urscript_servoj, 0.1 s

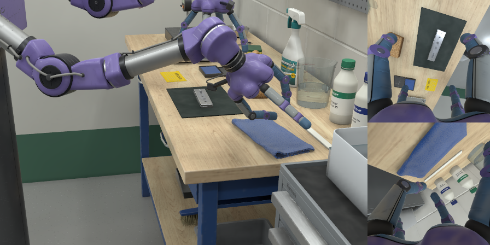R joints 49 16 60 56 -84 -5, 886 -360 1022, 65 24 -72, 67 26 69, 23, tips 0 -22 179, 145 0 158, 0 21 179, -143 0 160. L joints 66 -19 49 60 -158 152, 736 47 1086, 0 0 -100, -34 -94 0, 195, tips 0 110 179, 110 0 179, 0 -110 179, -110 0 179. Camera 635 -1605 1494, 1 92 -38, 100 0 1
servoj([0.8585, 0.2818, 1.0498, 0.9817, -1.4735, -0.0822]) # right
rq_move(225) # right
set_thumb([0.000, -0.022, 0.179]) # right
set_index([0.145, 0.000, 0.158]) # right
set_middle([0.000, 0.021, 0.179]) # right
set_ring([-0.143, 0.000, 0.160]) # right
servoj([1.1565, -0.3267, 0.8602, 1.0550, -2.7563, 2.6554]) # left
rq_move(0) # left
set_thumb([0.000, 0.110, 0.179]) # left
set_index([0.110, 0.000, 0.179]) # left
set_middle([0.000, -0.110, 0.179]) # left
set_ring([-0.110, 0.000, 0.179]) # left

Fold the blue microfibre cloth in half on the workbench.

servoj([0.7560, 0.3769, 1.2462, 1.1216, -1.5911, 0.0111]) # right
rq_move(223) # right
set_index([0.146, 0.000, 0.157]) # right
set_middle([0.000, 0.022, 0.179]) # right
set_ring([-0.146, 0.000, 0.158]) # right
servoj([1.1562, -0.3272, 0.8605, 1.0533, -2.7562, 2.6550]) # left
